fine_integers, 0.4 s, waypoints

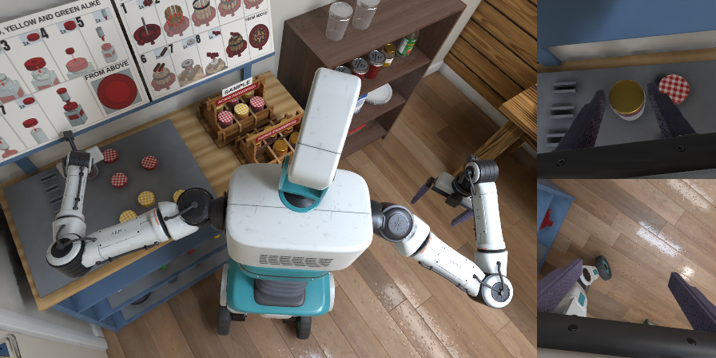R 190 -484 1007, 0 0 -100, -50 -86 0, 128. L 332 706 916, 47 38 -80, 63 -78 0, 62. Base. Camera -311 116 2054, 48 -5 -88, 4 -100 8
19037,-48389,100737,-30301,8182,-16,12800,33157,70559,91551,-26268,-9338,-8870,6211,0,0,0

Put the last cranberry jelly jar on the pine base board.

19029,-48407,100823,-30303,8181,-15,12800,33113,70545,91517,-26392,-9283,-8716,5611,-1,-1,-1
